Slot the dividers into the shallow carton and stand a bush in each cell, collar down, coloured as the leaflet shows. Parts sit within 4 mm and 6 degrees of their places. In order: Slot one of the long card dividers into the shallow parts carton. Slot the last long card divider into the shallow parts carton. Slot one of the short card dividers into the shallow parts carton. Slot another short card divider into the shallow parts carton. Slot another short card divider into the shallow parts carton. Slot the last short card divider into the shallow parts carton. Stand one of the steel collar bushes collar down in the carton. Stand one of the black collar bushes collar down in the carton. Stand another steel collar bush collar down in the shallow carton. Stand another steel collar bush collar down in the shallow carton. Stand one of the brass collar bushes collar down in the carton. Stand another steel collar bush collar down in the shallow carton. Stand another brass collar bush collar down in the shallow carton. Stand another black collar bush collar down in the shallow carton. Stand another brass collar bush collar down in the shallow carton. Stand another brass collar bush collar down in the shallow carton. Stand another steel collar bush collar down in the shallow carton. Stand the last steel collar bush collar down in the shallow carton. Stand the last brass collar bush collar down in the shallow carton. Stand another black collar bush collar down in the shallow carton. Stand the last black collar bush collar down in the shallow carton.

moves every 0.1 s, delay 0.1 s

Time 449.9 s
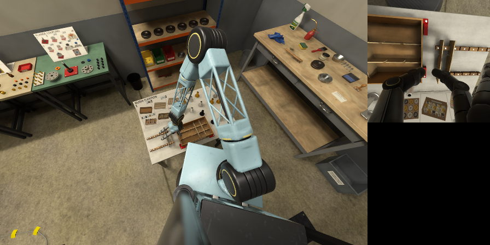C565 R480753347491600496407491464015t500480676i530625657m500518678r470625657e519573363 E513565

R458510490
R463516491
R469521492501500499500
R481521496
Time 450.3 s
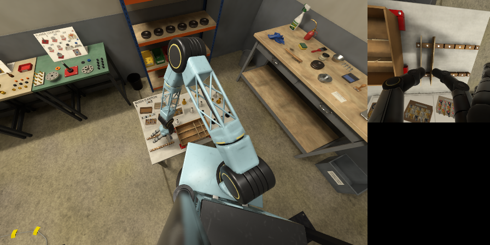C565 R463759343492600497407492464015t500480676i530625657m500518678r470625657e503581359 E513565

R492517499
R500509501500500501500
hold
hold
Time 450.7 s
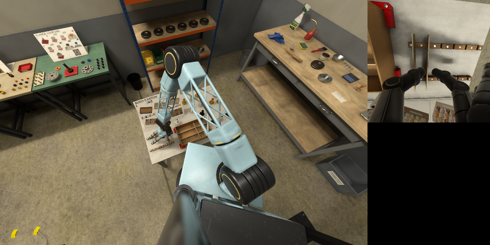C565 R462764343492600497407492464015t500480676i530625657m500518678r470625657e501586360 E513565

hold
R500504501
R500510501
R499515501
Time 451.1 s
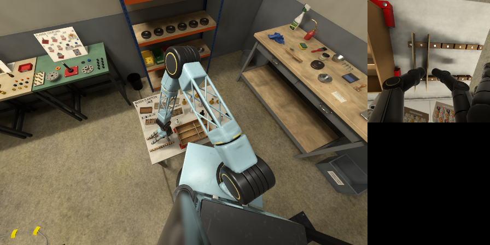C565 R461766344492600497407491464015t500480676i530625657m500518678r470625657e502588361 E513565

R499516500
R500512500
R500508500
hold
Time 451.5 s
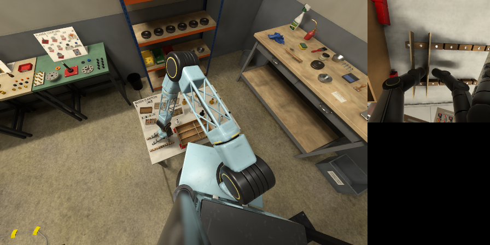C565 R461772344492600497407492464015t500480676i530625657m500518678r470625657e502594362 E513565

R500501500
hold
hold
Rt500501500m500498500
